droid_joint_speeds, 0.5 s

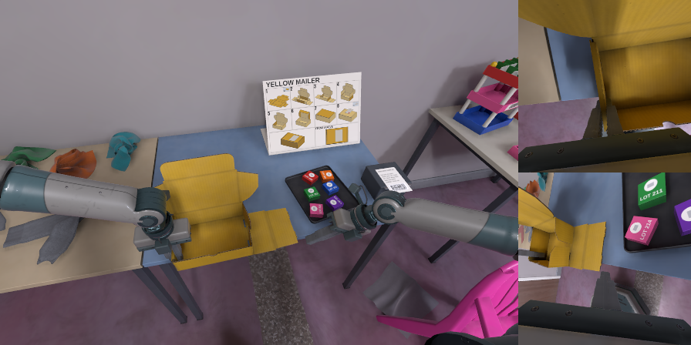R joints 24 64 -57 112 82 -40 33, 470 -255 806, 20 61 -77, 0 -79 -62, 0. L joints 86 29 -125 111 71 -57 -91, 496 150 807, 1 0 -100, 1 -100 0, 9. Torso joints 789. Base. Camera 130 -19 1514, 67 -14 -73, -21 -98 0

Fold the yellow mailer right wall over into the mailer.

[0.02, -0.20, -0.09, -0.12, -0.19, 0.03, 0.10, 1.00, 0.00, 0.00, 0.00, 0.00, 0.00, 0.00, 0.00, 1.00, -0.001, 0.000, 0.000, 0.000]
